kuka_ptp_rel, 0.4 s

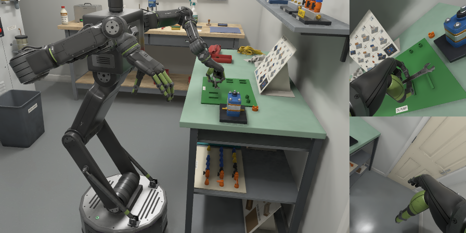R joints 113 106 -87 123 -93 79 -163, 342 -450 1138, 1 -1 -100, 100 0 1, 96, tips 15 -12 123, 21 106 124, 4 106 125, -13 107 122, -28 104 102. L joints 96 61 -120 124 36 -67 97, 454 271 935, 3 2 -100, -96 -28 -3, 3, tips 19 -31 108, 21 -54 108, 7 -43 64, -10 -41 57, -21 -38 55. Torso joints 477. Base. Camera 630 -1271 1489, -23 87 -44, 96 26 2

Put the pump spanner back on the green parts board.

L: PTP_REL {A1 -3.99, A2 -2.97, A3 -2.40, A4 -2.44, A5 -5.86, A6 3.59, A7 2.43}
L: GRIP(0.5)
